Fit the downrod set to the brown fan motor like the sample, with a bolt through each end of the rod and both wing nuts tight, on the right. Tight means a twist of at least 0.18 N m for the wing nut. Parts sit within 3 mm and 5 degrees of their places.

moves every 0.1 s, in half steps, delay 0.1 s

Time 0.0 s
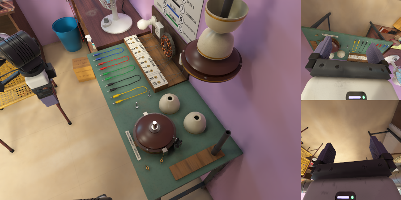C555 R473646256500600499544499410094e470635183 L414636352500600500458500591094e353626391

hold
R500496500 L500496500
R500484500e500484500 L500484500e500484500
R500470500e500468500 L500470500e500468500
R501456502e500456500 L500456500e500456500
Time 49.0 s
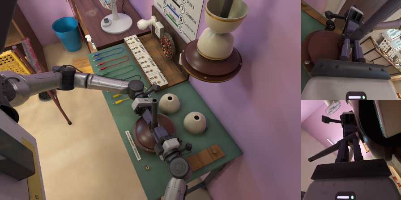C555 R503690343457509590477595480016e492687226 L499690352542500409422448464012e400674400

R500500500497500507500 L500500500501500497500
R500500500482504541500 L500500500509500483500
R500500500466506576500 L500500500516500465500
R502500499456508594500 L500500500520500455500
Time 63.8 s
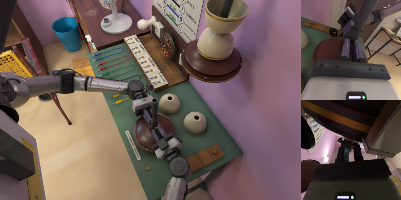C555 R503690344456507590417536457016e495686225 L499690352542501409410487458012e399677397

R500500500454508599500 L499500498522500454500
R500498500454508599500 L499500498520500455500
R502500499452508599500e533472492 L500500500520500455500
R502500499453508598500e535468493 L500500500522502454500
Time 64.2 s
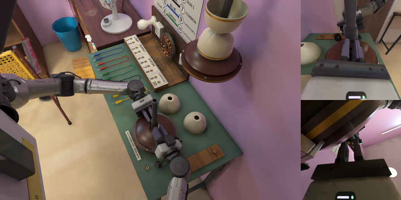C555 R503690344457506590416459463016e499682224 L499690352543501410412524459012e398680394

R502500499453508598500 L500500500522502454500
R503500493468506571500
R507500484491502517500 L500500500494500510500
R508500481517498462500 L498500501482498536500
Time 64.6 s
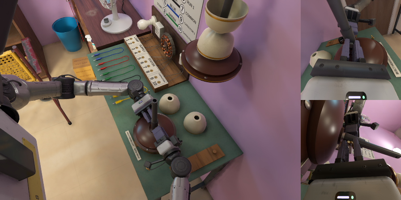C555 R503689343458507590453413484016e505676223 L499690352542501409420548463012e398682392

R504500491536494423500 L500500500478498546500
R499500498545490403500 L500500500479500547500
R498500501548490397500 L500498500478500546500
R500500500548490397500e472524507 L500500500480500545500e503482517
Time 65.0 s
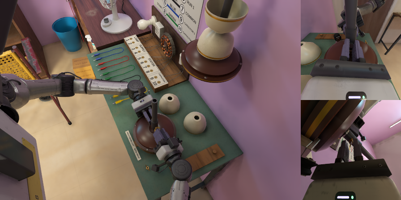C555 R504690341457507590417458464016e502680221 L499690352543501410410513458012e398680394

R500500500548490397500e475522508 L499500498478500546500
R501500502550490396500e475522508 L500500500478500546500
R500500500550490396500e473522509 L500500500478500546500
R499500498548492397500e475518508 L500500500480500545500
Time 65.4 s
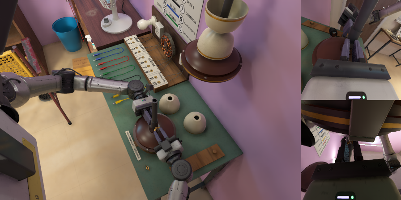C555 R504690341456507590419539457016e496685223 L499690352542500409412477459012e399677397

R500500500548492397500e477516509 L500500500480500545500
R497500507542492410500 L500500500484500535500
R491500517529494436500
R491500520508498486500 L500498500503500493500
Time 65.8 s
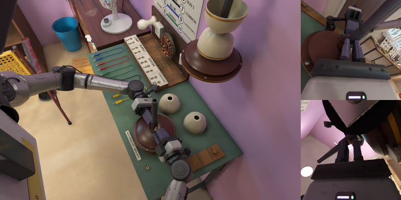C555 R504690342457508590467591476016e491688225 L499690352542501409422448464012e399674399

R494500510480504545500 L500500500511500472500
R501500502460508585500 L500500500518500459500
R502500499453508598500 L502500499522500454500
R502500499454508599500e526480489 L500500500522500454500
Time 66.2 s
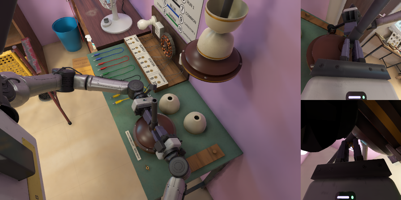C555 R503690344456508590438570464016e492688227 L499690352542500409414469460012e399676398

R500500500454510599500 L500500500522500454500
R502500499454510599500 L500500500522500454500
R502500499453508600500 L500500500522500454500
R500500500453508598500 L500500500520500455500
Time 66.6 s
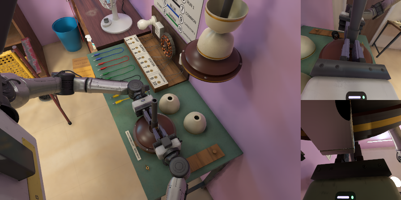C555 R503690344457507590410498457016e497684225 L499690352543501410410506457012e398678396

R500498500453508598500 L500500500520502455500
R500500500453510598500e531472493 L499500498522502454500
R500500500454510599500e534468494 L500500500522500454500
R503500493468506571500e523478491 L500500500516500465500
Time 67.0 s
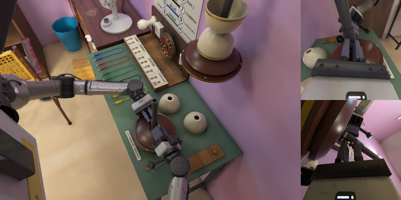C555 R503690344458507590436427476016e502679223 L499690352543501410417541462012e398681393

R507500484491500517500 L500500500508500481500
R508500481516496465500
R506500490535494426500
R499500498542492407500
